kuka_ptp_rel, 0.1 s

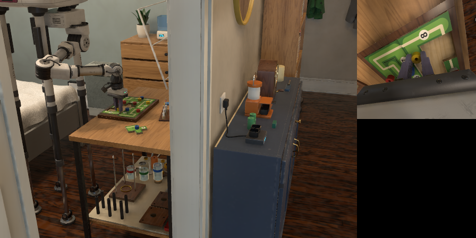R joints 92 81 -107 135 72 -85 -31, 537 -122 23, 0 0 -100, -97 24 0, 20. Torso joints 674. Base. Camera 1566 -1974 820, -32 87 -38, 94 34 -1

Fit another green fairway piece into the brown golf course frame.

PTP_REL {A1 -0.01, A2 -0.11, A3 -0.24, A4 -0.20, A5 -0.23, A6 0.14, A7 -0.12}
GRIP(1.4)
